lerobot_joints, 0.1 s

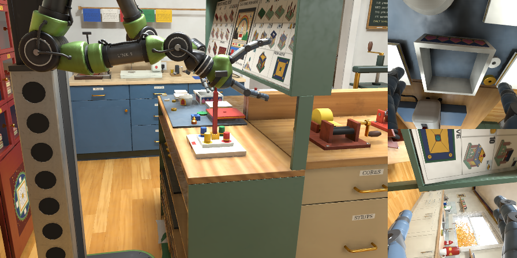R joints 10 -27 126 0 -46 0, 507 -295 1162, 98 -17 5, -5 1 100, 126, tips 0 -75 146, 12 74 147, -12 74 147. L joints 37 20 68 -27 -51 -111, 554 599 954, 33 0 -95, 1 100 0, 126, tips 0 82 142, 12 -81 143, -12 -81 143. Torso joints 816. Base. Camera 158 -1148 1277, 18 94 -30, 98 -18 1
{"right_j1.pos": 10.0, "right_j2.pos": -27.4, "right_j3.pos": 126.0, "right_j4.pos": 0.1, "right_j5.pos": -45.7, "right_j6.pos": -0.1, "right_grip.pos": 100, "right_thumb_x.pos": 0.0, "right_thumb_y.pos": -75.0, "right_thumb_z.pos": 145.5, "right_index_x.pos": 11.5, "right_index_y.pos": 73.8, "right_index_z.pos": 146.7, "right_middle_x.pos": -11.5, "right_middle_y.pos": 73.8, "right_middle_z.pos": 146.7, "left_j1.pos": 37.5, "left_j2.pos": 19.9, "left_j3.pos": 67.5, "left_j4.pos": -27.1, "left_j5.pos": -51.3, "left_j6.pos": -110.7, "left_grip.pos": 100, "left_thumb_x.pos": 0.0, "left_thumb_y.pos": 81.9, "left_thumb_z.pos": 141.6, "left_index_x.pos": 11.5, "left_index_y.pos": -80.9, "left_index_z.pos": 142.6, "left_middle_x.pos": -11.5, "left_middle_y.pos": -80.9, "left_middle_z.pos": 142.6, "t1.pos": 816.1, "forward.pos": 0.0, "left.pos": 0.0, "turn_left.pos": 0.0}

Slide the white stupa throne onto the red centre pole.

{"right_j1.pos": 10.0, "right_j2.pos": -27.4, "right_j3.pos": 126.0, "right_j4.pos": 0.1, "right_j5.pos": -45.7, "right_j6.pos": -0.1, "right_grip.pos": 100, "right_thumb_x.pos": 0.0, "right_thumb_y.pos": -74.8, "right_thumb_z.pos": 145.6, "right_index_x.pos": 11.5, "right_index_y.pos": 73.6, "right_index_z.pos": 146.8, "right_middle_x.pos": -11.5, "right_middle_y.pos": 73.6, "right_middle_z.pos": 146.8, "left_j1.pos": 37.6, "left_j2.pos": 20.2, "left_j3.pos": 64.7, "left_j4.pos": -28.1, "left_j5.pos": -48.9, "left_j6.pos": -109.3, "left_grip.pos": 100, "left_thumb_x.pos": 0.0, "left_thumb_y.pos": 82.1, "left_thumb_z.pos": 141.4, "left_index_x.pos": 11.5, "left_index_y.pos": -81.2, "left_index_z.pos": 142.4, "left_middle_x.pos": -11.5, "left_middle_y.pos": -80.5, "left_middle_z.pos": 142.3, "t1.pos": 816.1, "forward.pos": -0.1, "left.pos": 0.1, "turn_left.pos": 0.0}
